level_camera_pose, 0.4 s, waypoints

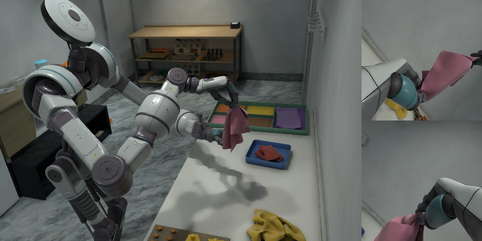R 171 560 1237, 57 82 -1, 82 -57 -2, 0, tips 21 48 154, 32 64 155, 6 58 153. L 136 772 1271, -10 -14 -99, -100 0 10, 0, tips 21 -54 150, 28 -69 154, 6 -65 152. Base. Camera 1024, -3 45 89, 100 7 0
R543640559557582499582443498000t500500500i500500500m500500500 L534693568490486401400500510000t500500500i500500500m500500500 B500500500

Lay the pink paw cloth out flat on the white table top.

R538640554556583499583444498000t505535484i496475488m501494496 L536687581498524403402520507000t504478490i501518492m500504498
